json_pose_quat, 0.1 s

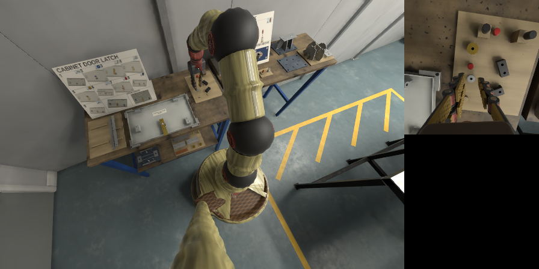R 636 -98 57, 0 0 -100, 9 -100 0, 28. Base. Camera 31 164 755, 35 -18 -92, -44 -90 0
{"arm": {"position": [0.636, -0.098, 0.057], "rotation": [0.000, 0.999, 0.044, -0.001], "gripper": 0.028}, "base": [0.000, 0.000, 0.000]}

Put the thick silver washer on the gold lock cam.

{"arm": {"position": [0.634, -0.098, 0.051]}}
